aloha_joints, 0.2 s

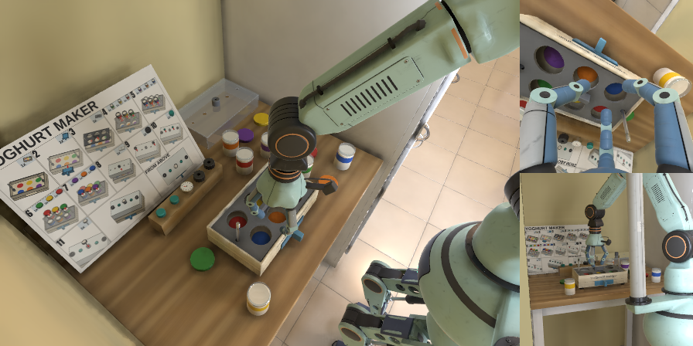R joints -29 18 110 -6 44 -57, 381 223 947, 0 1 -100, 0 100 1, 51, tips 0 -34 147, 29 17 147, -29 17 147. Torso joints 255. Base. Camera 221 545 1527, 34 -53 -78, -81 -59 4
[-0.515, 0.316, 1.914, -0.100, 0.772, -0.993, 0.36, 0.000, -0.034, 0.147, 0.029, 0.017, 0.147, -0.029, 0.017, 0.147, 0.255, 0.000, 0.000, 0.000]

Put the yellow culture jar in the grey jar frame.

[-0.634, 0.338, 1.924, -0.130, 0.754, -0.850, 0.44, 0.000, -0.038, 0.146, 0.033, 0.019, 0.147, -0.033, 0.019, 0.146, 0.255, 0.000, 0.000, 0.000]
